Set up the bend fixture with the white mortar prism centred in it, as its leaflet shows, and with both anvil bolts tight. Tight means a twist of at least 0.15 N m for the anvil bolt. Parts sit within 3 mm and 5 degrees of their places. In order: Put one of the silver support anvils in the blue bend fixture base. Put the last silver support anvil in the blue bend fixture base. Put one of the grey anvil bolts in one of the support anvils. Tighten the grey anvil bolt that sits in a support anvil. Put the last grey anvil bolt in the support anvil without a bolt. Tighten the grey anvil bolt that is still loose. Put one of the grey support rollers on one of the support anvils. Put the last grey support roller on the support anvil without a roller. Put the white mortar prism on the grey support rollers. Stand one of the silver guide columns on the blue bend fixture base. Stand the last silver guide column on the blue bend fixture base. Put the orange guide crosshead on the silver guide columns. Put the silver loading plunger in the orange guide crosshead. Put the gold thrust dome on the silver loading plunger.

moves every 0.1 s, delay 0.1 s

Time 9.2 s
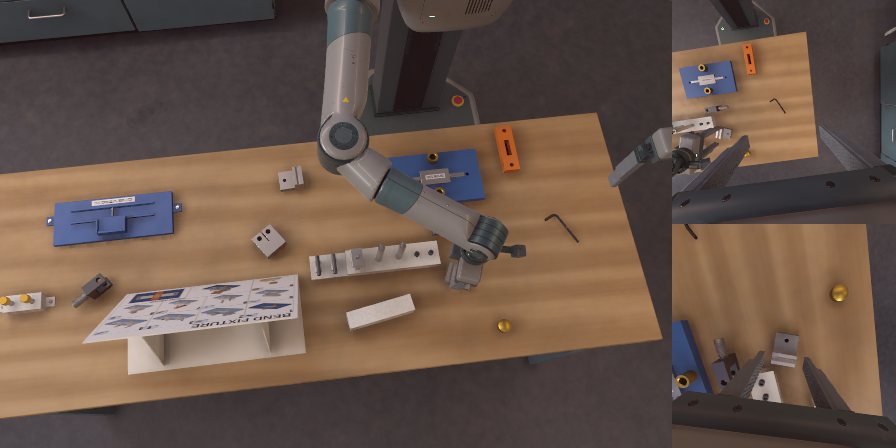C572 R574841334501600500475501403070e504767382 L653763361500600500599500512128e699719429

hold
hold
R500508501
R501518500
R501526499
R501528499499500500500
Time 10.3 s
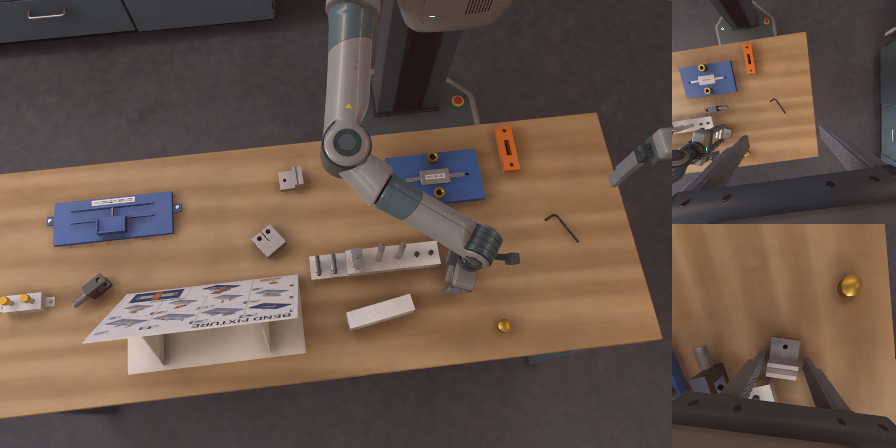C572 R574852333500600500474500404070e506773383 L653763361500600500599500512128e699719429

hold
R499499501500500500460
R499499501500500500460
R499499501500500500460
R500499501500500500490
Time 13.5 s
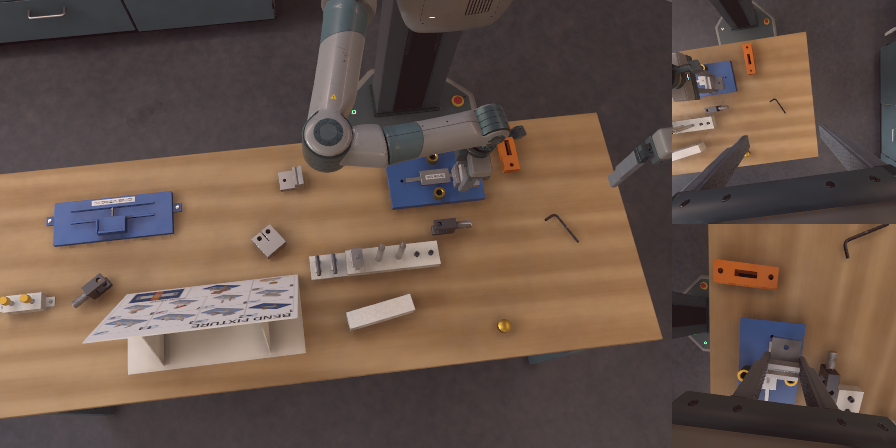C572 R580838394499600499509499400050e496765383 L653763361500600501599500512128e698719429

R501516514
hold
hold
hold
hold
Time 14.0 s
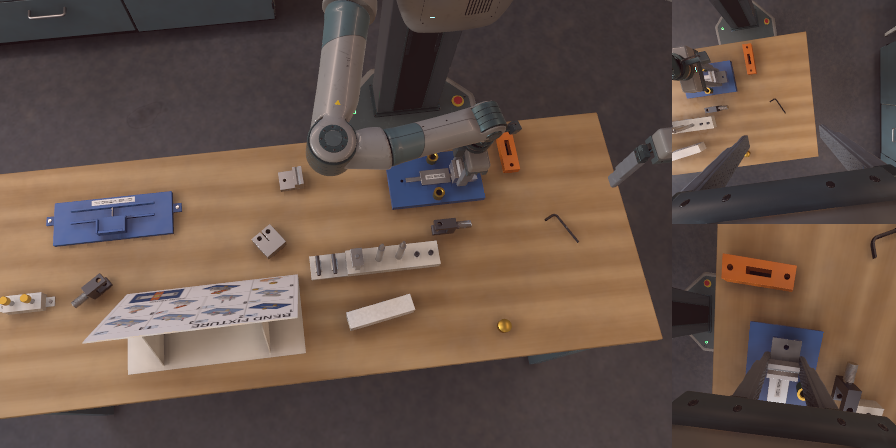C572 R580844399499600500511500401050e498770383 L653763361500600500599500512128e698719429

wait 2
R499501502500499500500
R499504503
R499506503
R499506502
R499505501
R499505501
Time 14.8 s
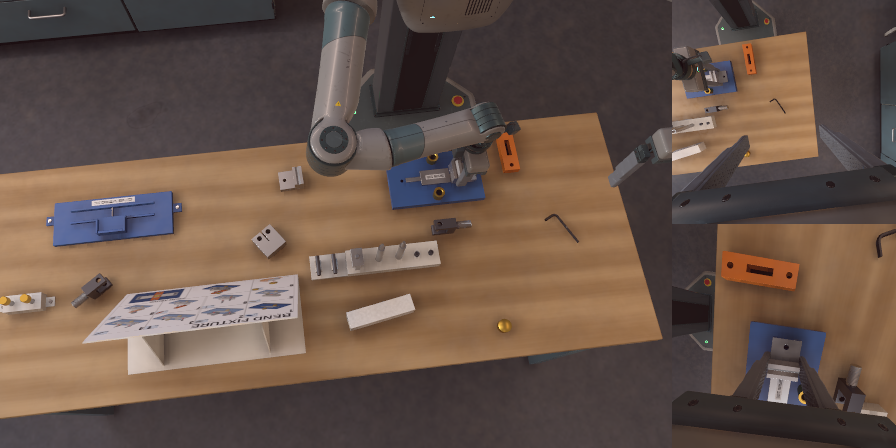C572 R580846400499600500512500401050e498772384 L653763361500600500599500512128e698719429

R498503501
R497500502
R496500502
hold
hold
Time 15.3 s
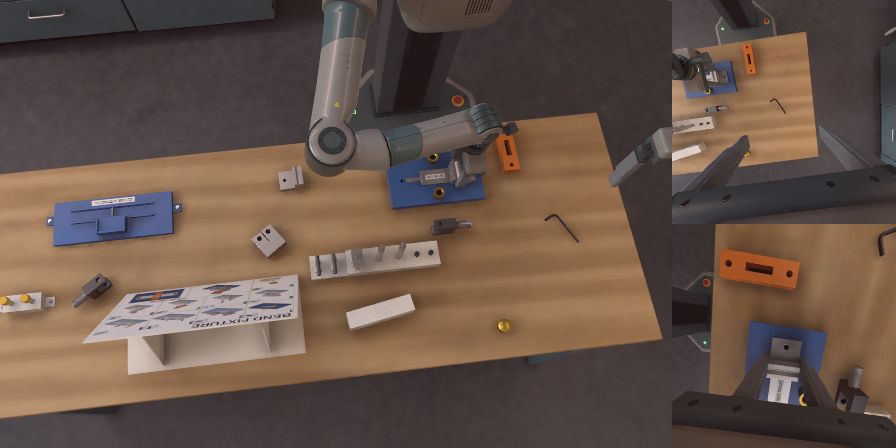C572 R580848400500600500512500401050e497773384 L653763361500600500599500512128e698719429

R497501501500500501520
hold
R498501501
hold
R500497501
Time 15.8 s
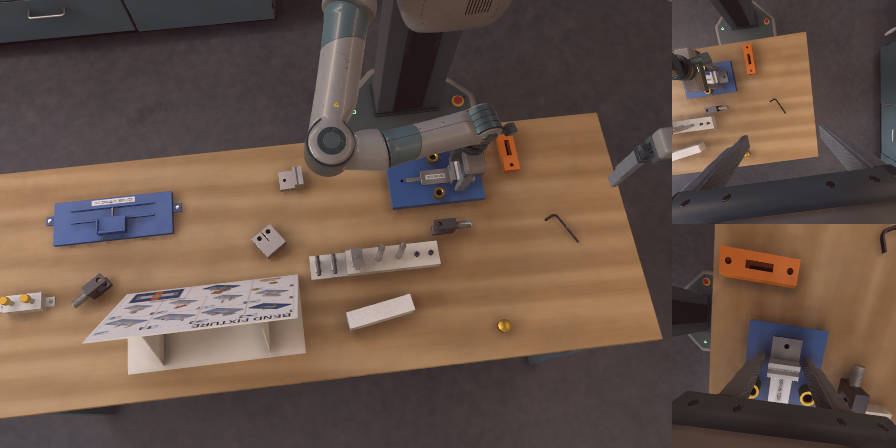C572 R579848400500600500512500401070e497773384 L653763361500600500599500512128e698719429

R499487501
R498475501
R491462501
R482457501
R460462501e461473508
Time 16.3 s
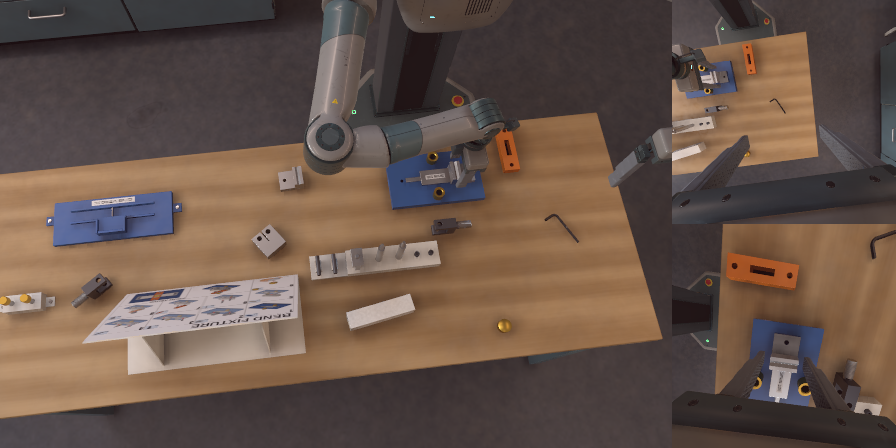C572 R578840400500600500512500401070e497769384 L653763361500600500599500512128e698719429

R441473501500499500500e439479515
R424482500
R416488501501499500500
R415489500501499500500
R415491501e415494548
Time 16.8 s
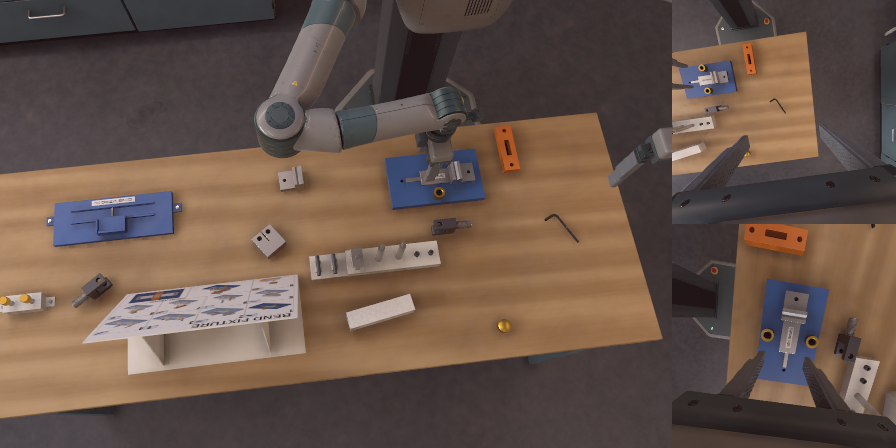C572 R554831399500600500513500401070e474761390 L653763361500600500599500512128e698720429

R416491500e418495554
R416492499500499501500e421495561
R416493499e427498566
R415494499500499501500e433497571
R416495498500499500500
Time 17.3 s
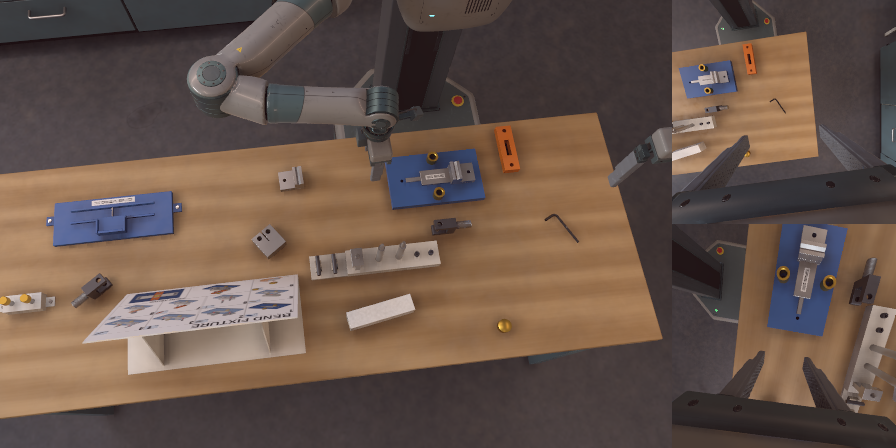C572 R520828398501600500514500401070e440760412 L653763361500600500599500512128e699719429

R416496499
R418499500500499500500
R420506502500499501500
R430521502
R442534502500499501500
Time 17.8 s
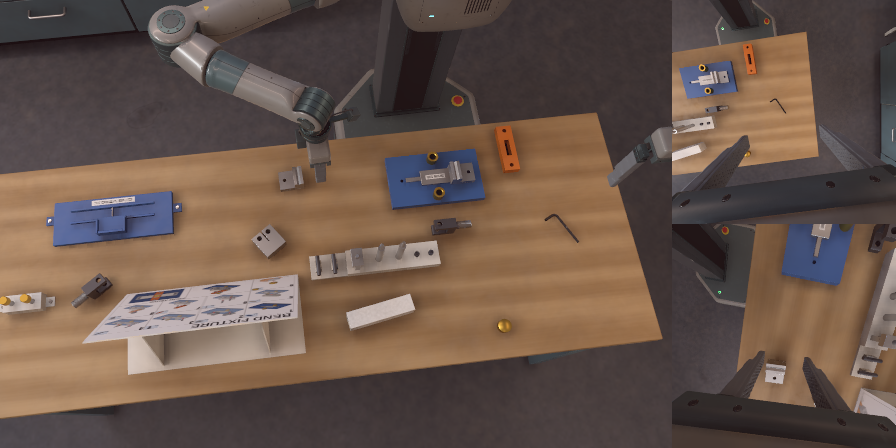C572 R488828397501600500516500401070e418760442 L653763362500600500599500512128e699719429

R460539502
R476534501
R489522501
hold
hold
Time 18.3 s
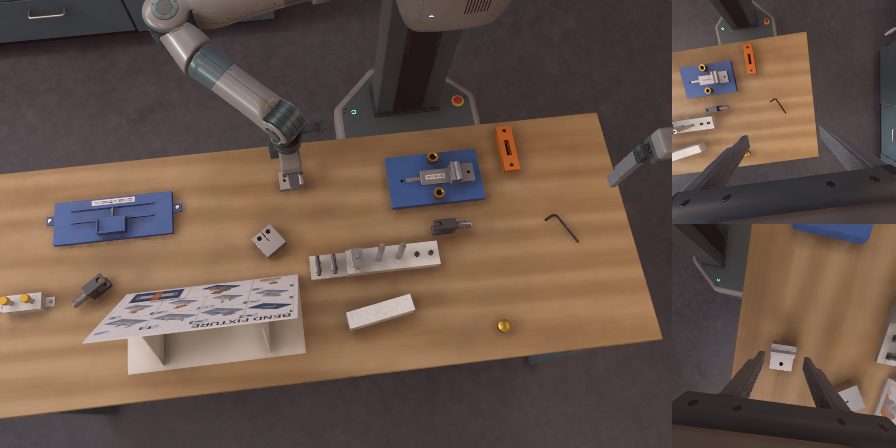C572 R474841398501600501516500401070e412763455 L653763361500600501599500512128e698719429

hold
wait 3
R503499501
hold
hold
hold
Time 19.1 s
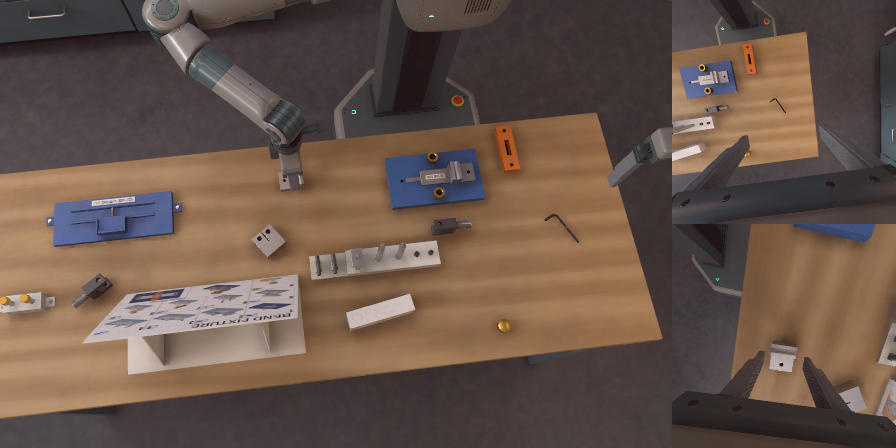C572 R474842398501600500516500401070e412763455 L653763361500600500599500512128e698719429

hold
R501507501
R501516502
R501524503
R500526503
R500523502
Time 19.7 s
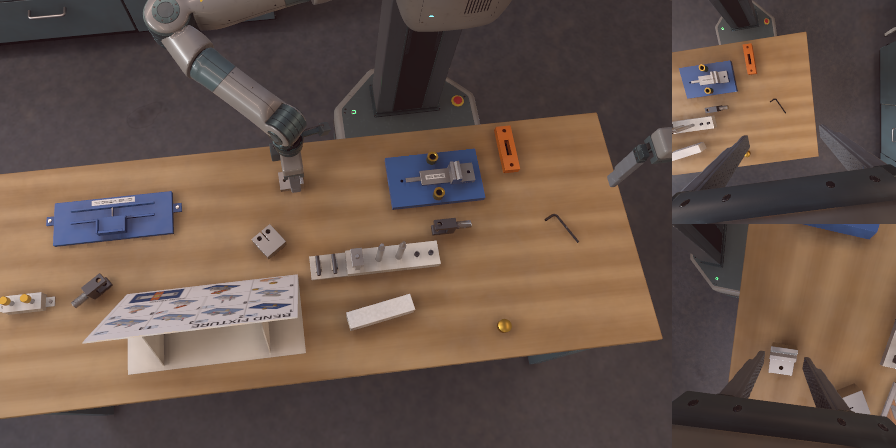C572 R475846398501600500516500401070e413764455 L653763361500600500599500512128e698719429

R500517502
R501510501
hold
hold
R500499501
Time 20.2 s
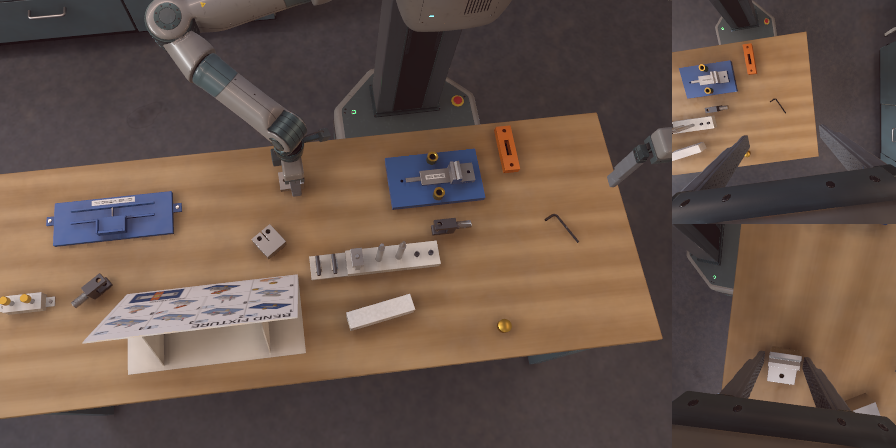C572 R474853398501600500516500401070e413766454 L653763361500600500599500512128e698719429

R500499501500500500460
R500499501500500500460
R501499501500500500460
R501499501500500500490
R501498501500500500490
R501494501500500500490
R501489501
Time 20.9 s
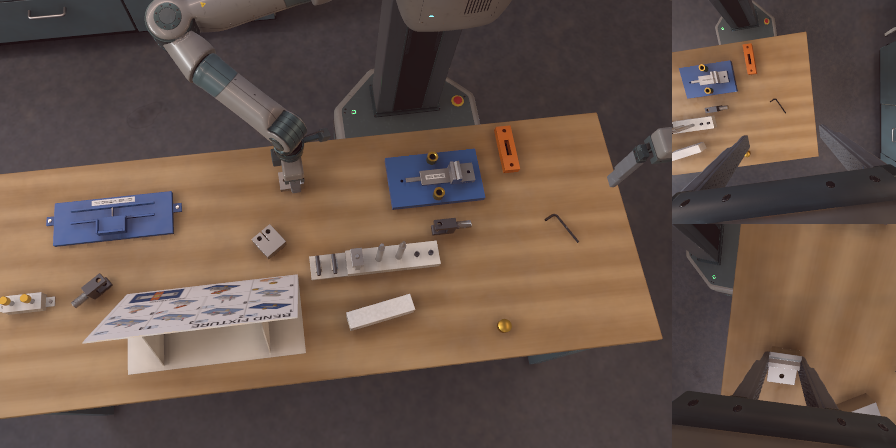C572 R474853398501600500516500401050e413766454 L653763361500600500599500512128e698719429

R501480501e499493500
R501474501
R501476502
hold
hold
